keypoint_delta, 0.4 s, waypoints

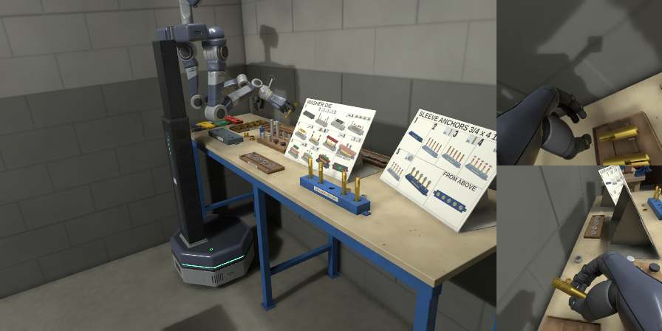R 208 434 1973, 64 70 31, 44 1 -90, 9, tips 14 33 124, 23 56 126, 6 57 125, -10 43 56, -22 42 51. L 34 484 2328, 1 99 16, -70 12 -70, 25, tips 15 -27 124, 24 -66 125, 6 -67 125, -10 -40 66, -22 -39 60. Base. Camera 595, -3 35 93, 100 8 0

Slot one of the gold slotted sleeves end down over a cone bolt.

R500500500503499492495499509t501514495i499492497m500494497r500499500l500500500 L535557468453489521475500508t500501500i500499500m500500500r500500499l501500499 B500500500
